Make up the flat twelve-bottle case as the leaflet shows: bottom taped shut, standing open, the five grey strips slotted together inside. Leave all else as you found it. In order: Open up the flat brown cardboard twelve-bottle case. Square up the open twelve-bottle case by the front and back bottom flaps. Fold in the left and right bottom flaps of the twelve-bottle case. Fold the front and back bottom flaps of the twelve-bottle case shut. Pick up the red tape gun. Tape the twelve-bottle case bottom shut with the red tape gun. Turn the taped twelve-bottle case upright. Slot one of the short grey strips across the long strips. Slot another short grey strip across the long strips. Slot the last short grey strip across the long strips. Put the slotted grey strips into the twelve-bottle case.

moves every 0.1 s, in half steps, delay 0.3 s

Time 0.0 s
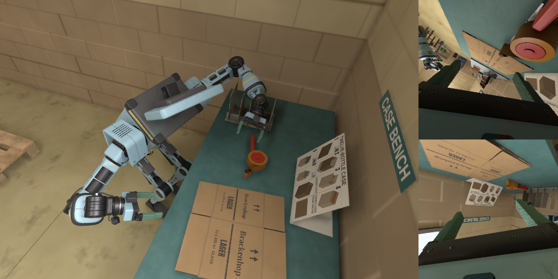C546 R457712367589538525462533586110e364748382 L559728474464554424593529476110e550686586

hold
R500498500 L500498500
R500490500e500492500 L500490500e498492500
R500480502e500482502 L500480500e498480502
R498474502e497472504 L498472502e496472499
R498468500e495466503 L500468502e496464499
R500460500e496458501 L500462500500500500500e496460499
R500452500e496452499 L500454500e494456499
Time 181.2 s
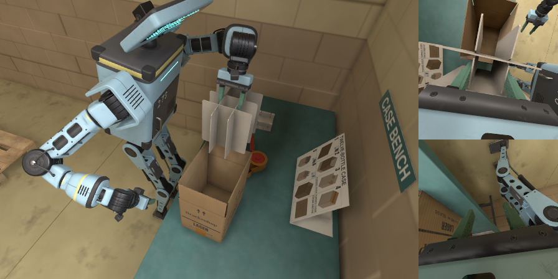C546 R438743391524582552409500541060e355676388 L521634418488596473410501544062e525611505

hold
B500498500
B500497500
B500496500
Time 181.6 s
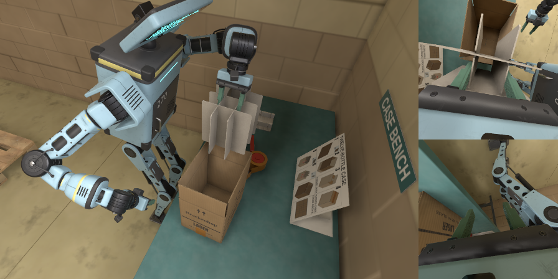C546 R438743390524582552409500541060e355676387 L521634418488596473410501544062e524611504

B500494500
B500493500
B500493500
B500492500
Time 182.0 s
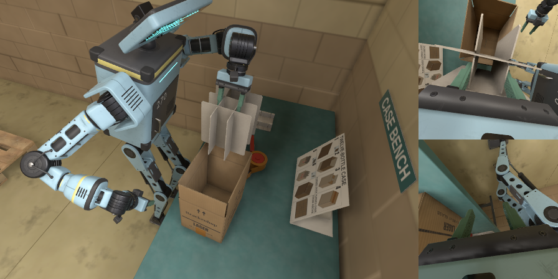C546 R438743389524582552409500541060e354676386 L520634416488596473410501544062e524611503

B500491500
B500490501
B500490501
B500490500
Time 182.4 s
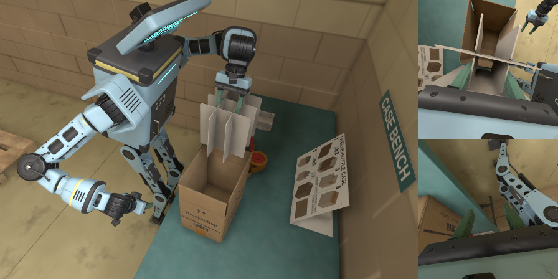C546 R436743386524582552409500541060e353676383 L519634413488596473410501544062e523611500

B500490500
B500490500
B500490500
B500490500
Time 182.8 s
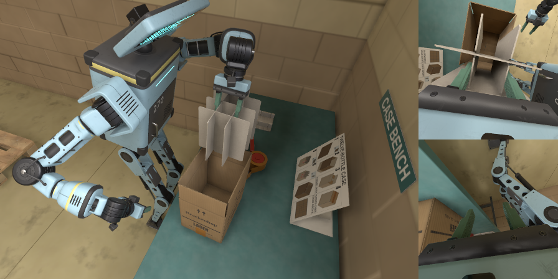C546 R435743381524582552409500541060e352676378 L518634409488596473410501544062e521611496

B500491500
B500492500
B500493500
B500494500
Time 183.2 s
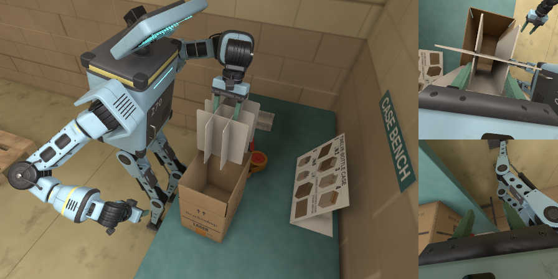C546 R434743377524582552409500541060e351676374 L516634405488596473410501544062e520611491

B500495500
B500496500
hold
hold
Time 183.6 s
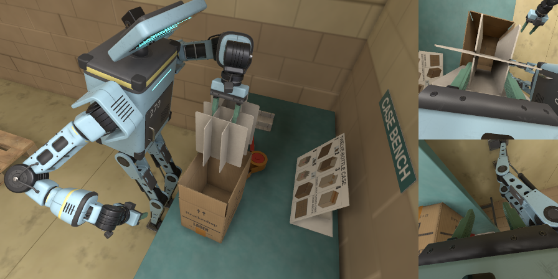C546 R433743374524582552409500541060e350676371 L515634402488596473410501544062e519611488

B500499500
B500498500
B500497500
B500496500
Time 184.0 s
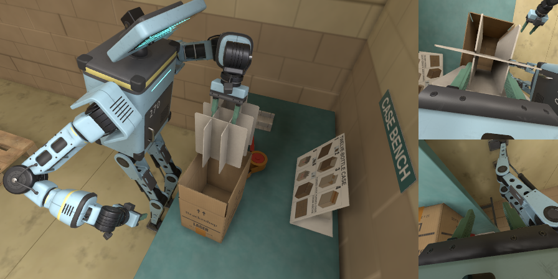C546 R432743373524582552409500541060e349676370 L515634401488596473410501544062e518611487

B500495500
B500494500
B500492500
B500491501
